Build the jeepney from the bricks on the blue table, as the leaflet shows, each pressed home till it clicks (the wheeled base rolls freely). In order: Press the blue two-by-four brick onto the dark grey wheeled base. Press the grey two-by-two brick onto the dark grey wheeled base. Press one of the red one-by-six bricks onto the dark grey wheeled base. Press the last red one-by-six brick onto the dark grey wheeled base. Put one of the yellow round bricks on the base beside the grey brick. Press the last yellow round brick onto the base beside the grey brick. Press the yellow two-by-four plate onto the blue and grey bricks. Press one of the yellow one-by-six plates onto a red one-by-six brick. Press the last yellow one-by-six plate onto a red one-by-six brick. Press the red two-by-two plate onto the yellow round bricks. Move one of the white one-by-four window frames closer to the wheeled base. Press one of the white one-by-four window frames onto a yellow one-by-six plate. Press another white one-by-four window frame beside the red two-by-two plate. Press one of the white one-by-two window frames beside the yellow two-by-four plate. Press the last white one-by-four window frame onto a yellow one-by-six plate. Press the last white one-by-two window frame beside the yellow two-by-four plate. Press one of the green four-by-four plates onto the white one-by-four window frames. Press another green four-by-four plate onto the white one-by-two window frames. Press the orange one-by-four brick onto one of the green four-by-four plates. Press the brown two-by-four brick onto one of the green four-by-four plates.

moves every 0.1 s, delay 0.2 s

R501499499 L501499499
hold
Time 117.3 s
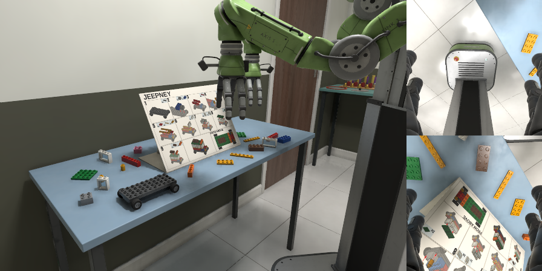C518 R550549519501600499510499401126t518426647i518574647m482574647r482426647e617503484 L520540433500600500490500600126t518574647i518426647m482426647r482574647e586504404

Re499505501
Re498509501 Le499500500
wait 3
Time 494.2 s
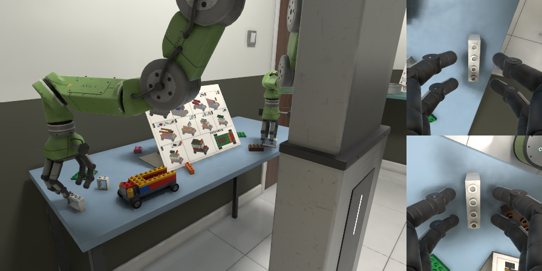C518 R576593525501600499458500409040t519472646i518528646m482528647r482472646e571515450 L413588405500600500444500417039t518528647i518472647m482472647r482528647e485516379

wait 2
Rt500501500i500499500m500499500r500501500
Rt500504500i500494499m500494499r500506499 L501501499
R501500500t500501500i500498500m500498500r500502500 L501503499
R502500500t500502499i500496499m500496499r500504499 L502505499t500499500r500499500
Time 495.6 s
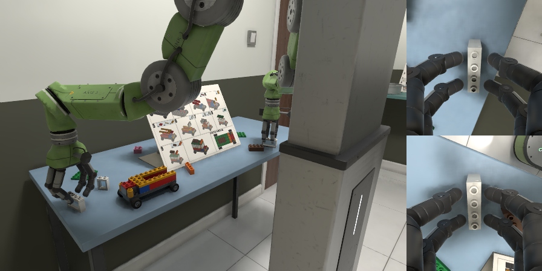C518 R576593525501600499458500409024t519479647i518519646m482519646r482481646e571515450 L414593405500600500444500417025t518521646i518480646m482480646r482520646e485516379

Rt500500499 Lt500493498i500510497m500510497r500490497
Lt500500501i500500501m500500501r500500501
Li500495502m500495502r500505502
Li500492503m500493503r500508503
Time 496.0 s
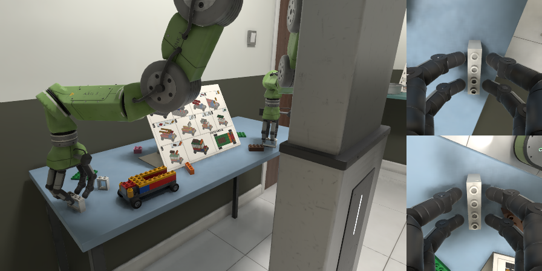C518 R576593525501600499458500409026t519479647i518521646m482521647r482479647e571515450 L414593405500600500444500417015t518517644i518486644m482485644r482514644e485516379

Lr500505501
Rt500502500i500498500m500497500r500504500 Lt500497500i500502500m500503500r500497500
Rt500508500i500492500m500495500r500506500 Lt500495500i500505500m500506500r500494500
Rt500510500i500490500 Lt500495500
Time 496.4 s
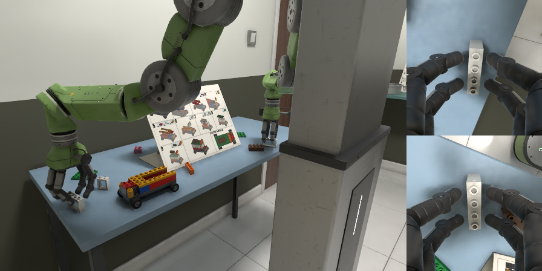C518 R576593525501600499458500409026t519479646i518521646m482521647r482479647e571515450 L414593405500600500444500417025t518521647i518479647m482479647r482521647e485516379

Rt500504500i500495500m500495500r500506500 Lt500495500i500505500m500506500r500495500
Rt500501500m500495500r500506500 Lt500495500i500505500m500505500r500494500
Rt500499500i500500499m500495500 Lt500499500i500502499m500503499r500498499
Rt500509497i500488495m500490496r500511495 Lt500492496i500513494m500514494r500486494
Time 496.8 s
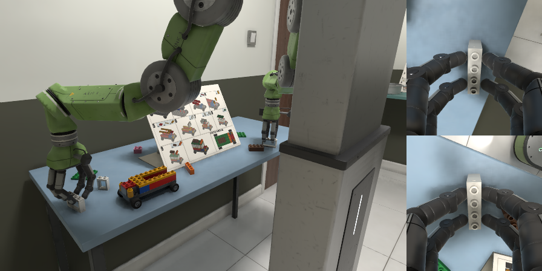C518 R576593525501600499458500409013t519486647i518515647m482516647r482485647e571515450 L414593405500600500444500417014t518515647i518484647m482485647r482515647e485516379

Rt500516493i500477490m500480490r500521489 Lt500485492i500523488m500524487r500476488
Rt500520491i500473487m500475487r500526486 Lt500483492i500524488m500525487r500475487
Rt500517492i500475488m500477488r500523488
Ri500476489m500478489r500522489 Lt500483492i500525488m500526487r500474487
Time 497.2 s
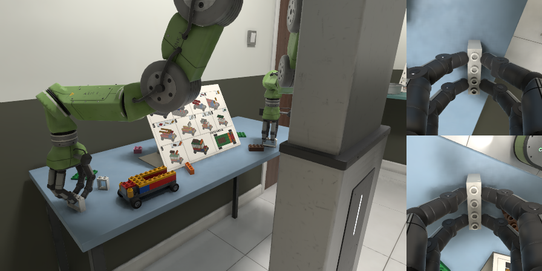C518 R576593525501600499458500409010t519487646i518513646m482513646r482487646e571515450 L414593405500600500444500417010t518513646i518487645m482487646r482513646e485516379

Rt500516493i500477490m500479490 Lm500526486r500474486
Rt500515493i500478490r500521490
Rm500480490
hold
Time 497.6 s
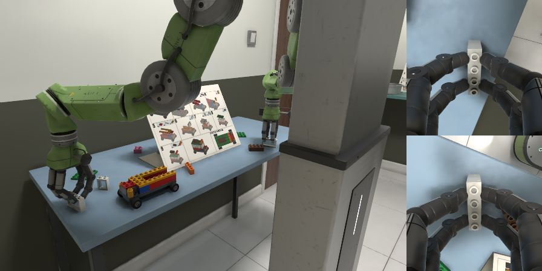C518 R576593525501600499458500409010t519487646i518513646m482513646r482487646e571515450 L414593405500600500444500417009t518513646i518487645m482487646r482513646e485516379

Rm500480491r500520490
Ri500479490
Rm500481491
R501498500 L501498499
R501497500 L501497499
R501495499 L501495499
R500491499 L502490500
R498478498 L506478501
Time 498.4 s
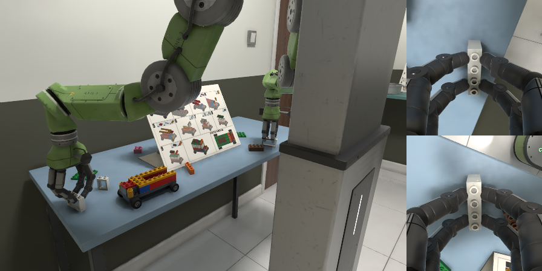C518 R576593525501600499458500409010t519487646i518513646m482513646r482488646e571515450 L414592405500600500444500417009t518513646i518487645m482487646r482513646e486516379

R495467495 L512467503
R491461491500499500500 L518461505500501500500
R486462487500497501500 L524463506500503500500
R478472480499492501500 L532472509499505499500
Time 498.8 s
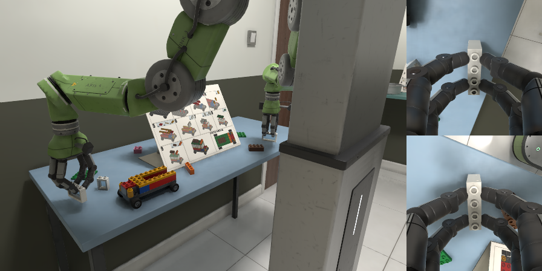C518 R575583524501600500458500409010t519487646i518513646m482514646r482488646e571513446 L417582406499600500443499418009t518513646i518487645m482487646r482513646e491515378

R471483475499488500500 L539483511499507499500
R466492472499486500500 L543491513499508499500
R465496471499485500500 L545496514500509499500
R465499469499484501500 L546498514500510499500
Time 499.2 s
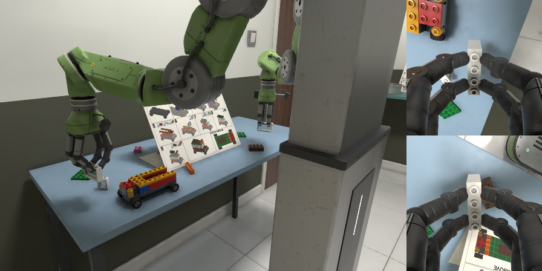C518 R564572515501600500469500405010t519487646i518513646m482514646r482488646e571511437 L431572410499600499437498422009t518513646i518487645m482487646r482513646e501514373

R465499469500484501500 L543500513499510500500
R465499469500484501500 L532505509499507500500
R464499470499484501500 L519510505500504499500
R500500500500500500500 L500500500500500500500
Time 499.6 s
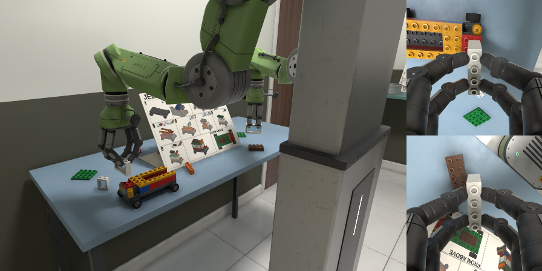C518 R550571503501600500491501400010t519487646i518513646m482514646r482488646e576509430 L449571416497600497427496432009t518513646i518487645m482487646r482513646e508512366

hold
hold
hold
hold
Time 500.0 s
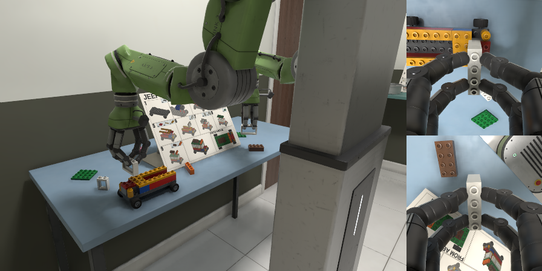C518 R548571502502600501494501400010t519487646i518513646m482514646r482488646e576509430 L450572416497600497427496432009t518513646i518487645m482487646r482513646e508512366

Lt500482491i500524488m500526487
L501500499
L502501500
L504503501500501499500
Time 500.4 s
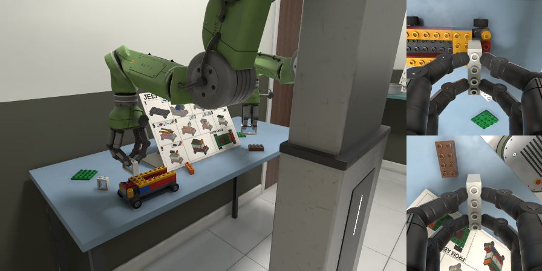C518 R548571502501600501494501400010t519487646i518513646m482514646r482488646e576509430 L450572416497600497427496432009t518513646i518487645m482487646r482513646e508512366

L506505501501501499500
L506506501i500525488m500526486r500474486
L505507500501501500500
L502507500
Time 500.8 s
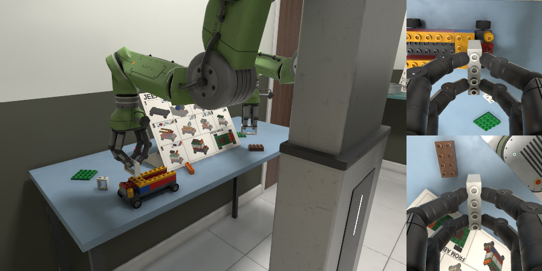C518 R548571502501600500494501400010t519487646i518513646m482514646r482488646e576509430 L452573416498600498426497433009t518513646i518487645m482487646r482513646e509513365

L501506500
L500503500
L500502499
hold
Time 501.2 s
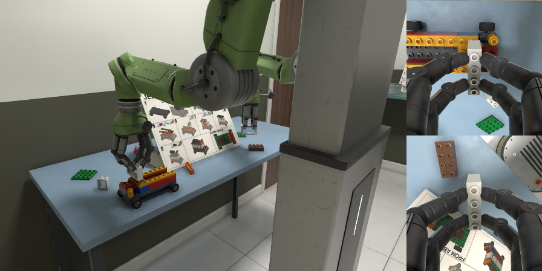C518 R548571502501600501494501400010t519487646i518513646m482514646r482488646e576509430 L453576417498600498425498433009t518513646i518487645m482487646r482513646e509513365

hold
hold
L501500499
Rm500480490r500519491 L501501500
L501502500500500499500
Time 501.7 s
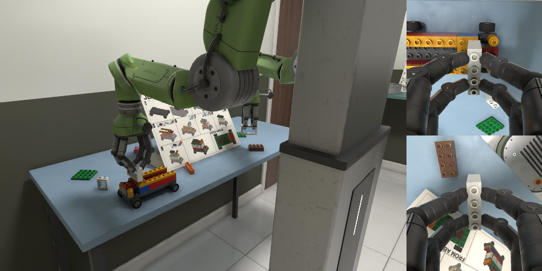C518 R548571502501600500494501400010t519487646i518513646m482514646r482488646e576509430 L452576416498600498425498433009t518513646i518487645m482487646r482513646e509513365

L501503499
L501502499
L501501500
hold
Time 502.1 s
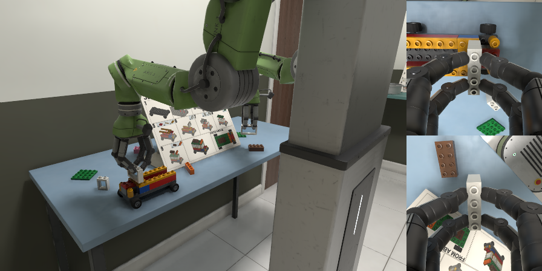C518 R548571502501600500494501400010t519487646i518513646m482513646r482487646e576509430 L453578416499600498426498433009t518513646i518487645m482487646r482513646e509513365

hold
hold
L500500499
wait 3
L500501499
L500502499
L501502500
hold
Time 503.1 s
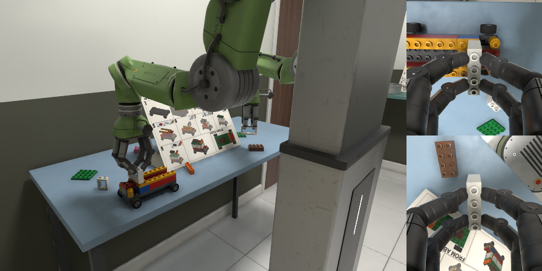C518 R548571502501600500494501400010t519487646i518513646m482513646r482487646e576509430 L453578416499600498426498433009t518513646i518487645m482487646r482513646e509513365

L500502500
hold
hold
L500503500
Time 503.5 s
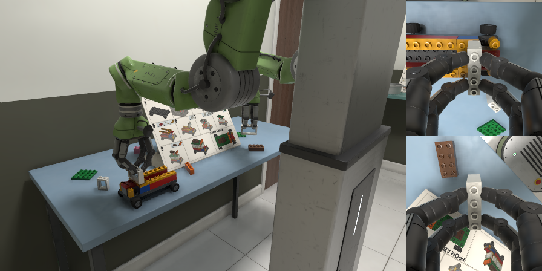C518 R548571502501600501494501400010t519487646i518513646m482513646r482487646e576509430 L453578416499600498425498433009t518512646i518487645m482487646r482513646e509513365

hold
hold
Lt500481490m500527486r500473486
hold
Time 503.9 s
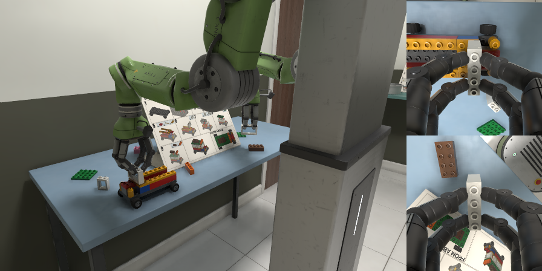C518 R548571502501600501494501400010t519487646i518513646m482513646r482487646e576509430 L453578416499600498425498433009t518512646i518487645m482487646r482513646e509513365

hold
L500502500
Li500526487
L500501500
L500500500
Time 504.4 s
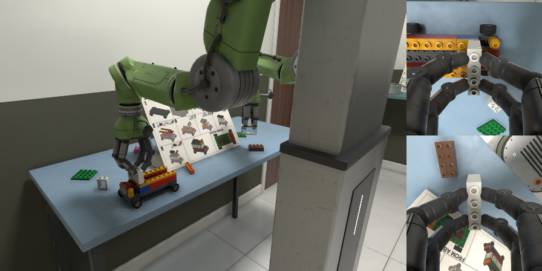C518 R548571502501600501494501400010t519487646i518513646m482513646r482487646e576509430 L453578416499600498425498433009t518512645i518487645m482487646r482513646e509513365

hold
L500500500
hold
hold
L500500500
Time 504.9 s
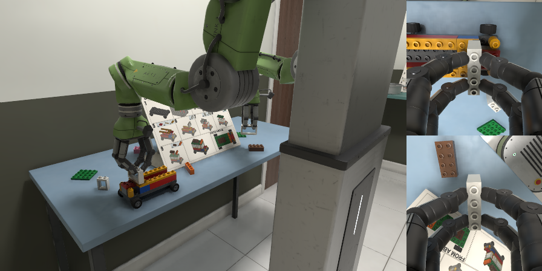C518 R548571502501600500494501400010t519487646i518513646m482513646r482487646e576509430 L453578417499600498425498433009t518512645i518487645m482487646r482513646e509513365

hold
L501501500
L501502500
L500502500
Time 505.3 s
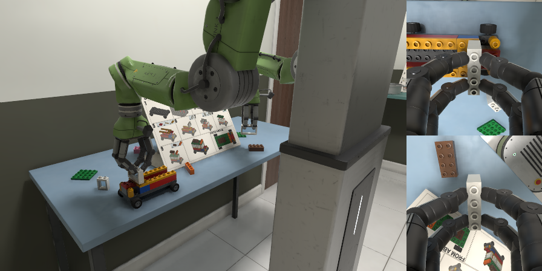C518 R548571502501600501494501400010t519487646i518513646m482513646r482487646e576509430 L453578417499600498425498433009t518512645i518487645m482487646r482513646e509513365

hold
hold
hold
hold
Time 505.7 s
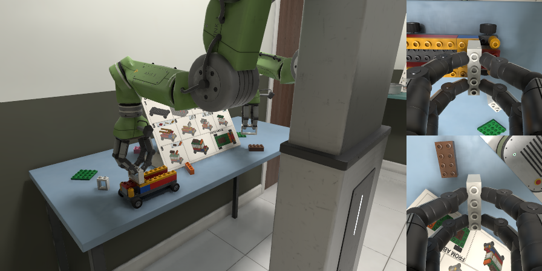C518 R548571502501600501494501400010t519487646i518513646m482513646r482487646e576509430 L453578417499600498425498433009t518512645i518487645m482487646r482513646e509513365

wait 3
L500501500
L500500500
Rt500516492i500478490m500480491 L500499499
L500499499
L500498500
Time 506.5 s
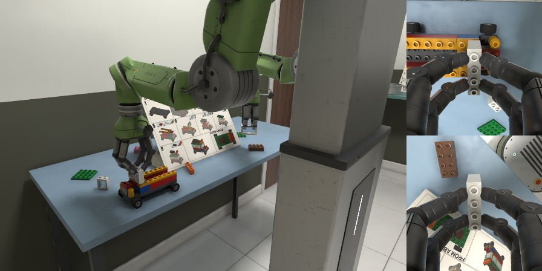C518 R548571502501600501494501400010t519487646i518513646m482513646r482487646e576509430 L453578417499600498425498433009t518512645i518487645m482487646r482513646e509513365

L501499500
hold
hold
hold
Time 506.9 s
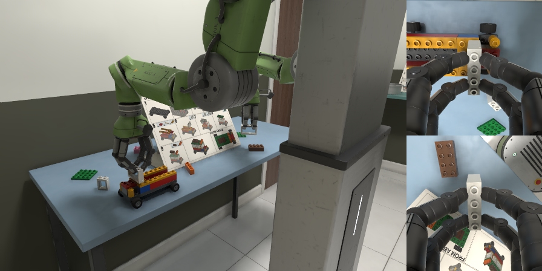C518 R548571502501600500494501400010t519488646i518513646m482513646r482488646e576509430 L453578417499600498425498433009t518512645i518487645m482487646r482513646e509513365

hold
L501499500501500499500
hold
hold
L500501500501501500500
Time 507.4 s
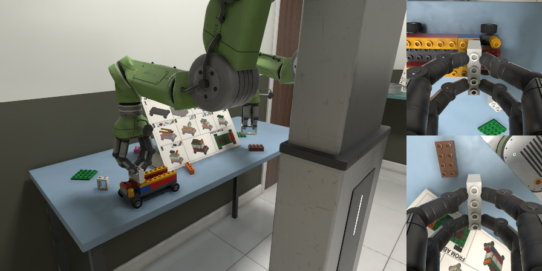C518 R548571502501600500494501400010t519488646i518513646m482513646r482488646e576509430 L453578417500600499425499433009t518512645i518487645m482487646r482513646e509513365

hold
hold
L501500500
L501501499
